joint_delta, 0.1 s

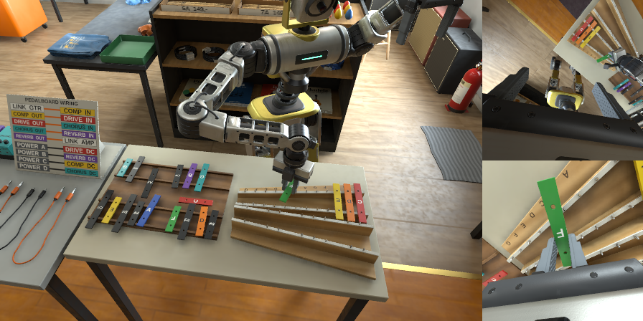R joints 80 50 -92 115 -100 84 -65, 391 -184 97, 0 0 -100, 75 66 0, 21. L joints 147 21 -106 67 -42 115 -130, 385 121 537, 0 0 -100, 0 -100 0, 110. Torso joints 440. Base. Camera 944 -542 852, -67 24 -70, 34 94 0

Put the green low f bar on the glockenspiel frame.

R513400491415510497373479 L499501500502500499500500 B500500500
